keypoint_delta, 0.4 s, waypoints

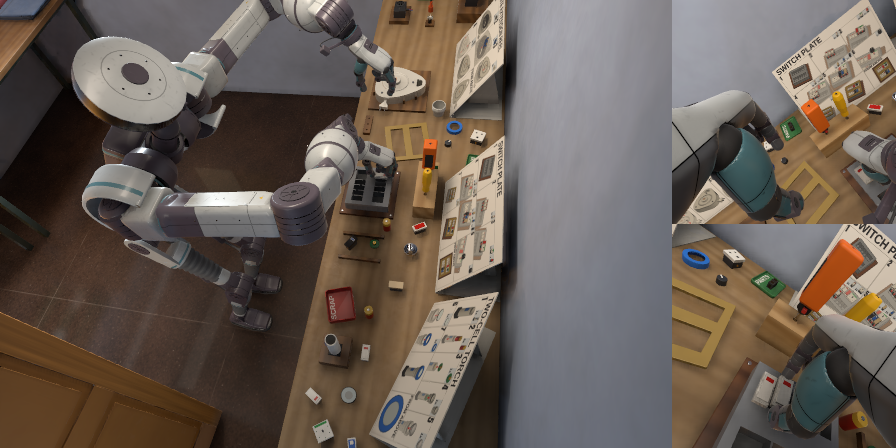R -2 1261 945, 0 100 1, 98 0 -20, 23, tips 21 28 153, 22 87 154, 9 55 79. L 1 989 1068, 0 100 0, -94 0 33, 41, tips 21 -16 153, 21 -100 154, 9 -54 93. Base. Camera 1335, -11 85 51, 99 13 0

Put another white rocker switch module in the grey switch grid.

R500505501496500501505500499t500498500i500501500m500500500 L501500500495501502503501499t500500500i500499500m500500500 B500500500
